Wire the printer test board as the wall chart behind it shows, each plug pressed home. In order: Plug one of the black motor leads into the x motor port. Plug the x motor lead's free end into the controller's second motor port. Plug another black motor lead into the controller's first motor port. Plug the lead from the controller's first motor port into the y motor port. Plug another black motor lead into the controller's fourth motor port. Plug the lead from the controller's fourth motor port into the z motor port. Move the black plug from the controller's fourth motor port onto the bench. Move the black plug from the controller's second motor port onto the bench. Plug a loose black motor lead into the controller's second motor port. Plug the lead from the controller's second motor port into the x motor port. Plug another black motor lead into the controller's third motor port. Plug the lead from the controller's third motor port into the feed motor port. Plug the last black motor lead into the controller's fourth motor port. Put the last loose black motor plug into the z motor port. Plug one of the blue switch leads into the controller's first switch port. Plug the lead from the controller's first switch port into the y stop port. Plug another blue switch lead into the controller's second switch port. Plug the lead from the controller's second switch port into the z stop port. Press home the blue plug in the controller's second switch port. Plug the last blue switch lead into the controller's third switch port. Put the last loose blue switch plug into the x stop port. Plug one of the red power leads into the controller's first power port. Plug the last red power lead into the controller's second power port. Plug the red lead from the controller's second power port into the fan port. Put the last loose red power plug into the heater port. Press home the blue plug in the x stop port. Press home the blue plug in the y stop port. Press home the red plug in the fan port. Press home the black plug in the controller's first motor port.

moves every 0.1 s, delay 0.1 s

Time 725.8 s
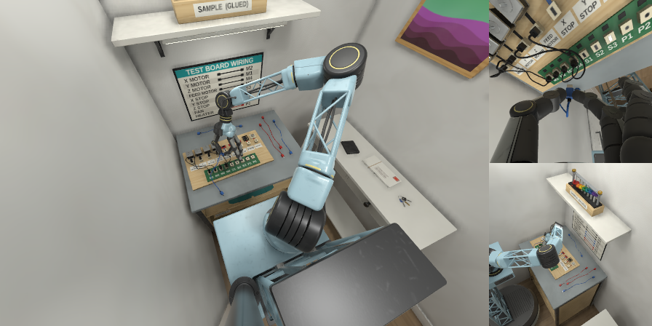C557 R472682389491591459597499477009t500481675i530594676m500513676r470607671e579571390

R493502500500485500500
R493501500500487500500
R493501499501489500500
R496501500501492499500
R498500500500494499500t500513495m500480491
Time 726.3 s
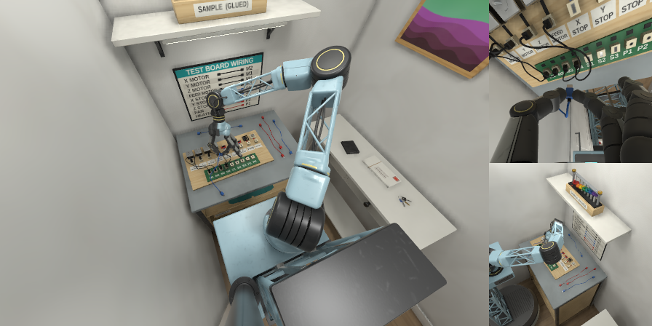C557 R470682389500591458600499498009t500481675i530594676m500513676r470607671e574574394

R499500500500497500500t500512495m500482492
Rt500507498i500499501m500490496
Rt500506498i500499500m500491497
hold
Ri500501500
